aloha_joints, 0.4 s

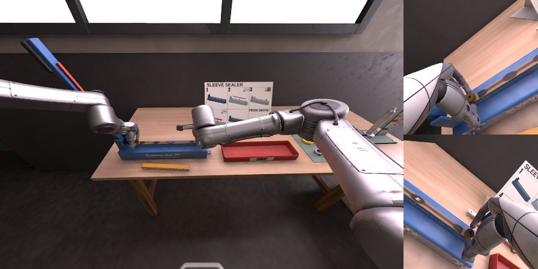R joints 82 37 -85 113 46 -79 97, 635 22 91, -1 1 -100, 100 8 -1, 13, tips 16 30 122, 18 72 123, 7 47 80, -11 44 71. L joints 103 76 -117 106 -114 41 -111, 623 326 89, -1 1 -100, -100 -7 1, 14, tips 16 -29 122, 18 -72 124, 7 -47 80, -11 -43 71. Torso joints 702. Base. Head 0 40. Camera 140 3 550, 76 0 -65, 0 -100 0
[1.802, 1.325, -2.042, 1.843, -1.985, 0.711, -1.936, 0.14, 0.016, -0.029, 0.122, 0.018, -0.072, 0.124, 0.007, -0.047, 0.080, -0.011, -0.043, 0.071, 1.434, 0.637, -1.482, 1.972, 0.796, -1.382, 1.687, 0.13, 0.016, 0.030, 0.122, 0.018, 0.072, 0.123, 0.007, 0.047, 0.080, -0.011, 0.044, 0.071, 0.702, 0.000, 0.000, 0.000, -0.001, 0.698]

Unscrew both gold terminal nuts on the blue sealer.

[1.777, 1.375, -2.088, 1.765, -1.695, 0.466, -2.502, 0.14, 0.016, -0.029, 0.122, 0.017, -0.072, 0.124, 0.007, -0.047, 0.080, -0.011, -0.043, 0.071, 1.465, 0.554, -1.484, 1.925, 0.857, -1.593, 1.951, 0.13, 0.016, 0.030, 0.122, 0.018, 0.072, 0.124, 0.007, 0.047, 0.080, -0.010, 0.044, 0.072, 0.702, 0.000, 0.000, 0.000, -0.002, 0.698]
